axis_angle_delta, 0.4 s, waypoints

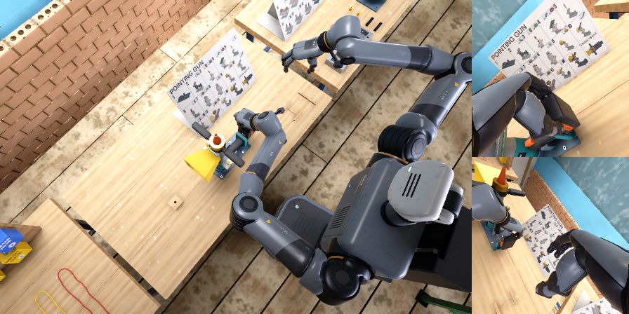R 471 -370 396, 0 0 -100, 94 34 0, 66, tips 17 6 124, 27 88 125, 6 89 124, -13 40 67. L 565 -183 158, -1 0 -100, -98 18 1, 51, tips 18 -11 124, 27 -79 125, 6 -79 124, -14 -43 56. Base. Camera 354 270 1302, 15 -25 -96, -86 -51 0

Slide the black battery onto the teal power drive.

right position: -0.1 0.0 0.0; rotation: 0.11 -0.61 -0.79 0.2; gripper: 6.6; thumb: 0.0 0.0 0.0; index: 0.0 -0.1 0.0; middle: 0.0 0.0 0.0; ring: 0.0 0.0 0.0
left position: 0.0 -0.1 -0.2; rotation: 0.75 0.40 -0.53 0.3; gripper: 3.7; thumb: 0.4 -4.1 -1.2; index: -0.2 2.0 -0.4; middle: 0.0 2.2 -0.7; ring: 0.0 0.0 0.0
base: 0.0 0.0 0.0
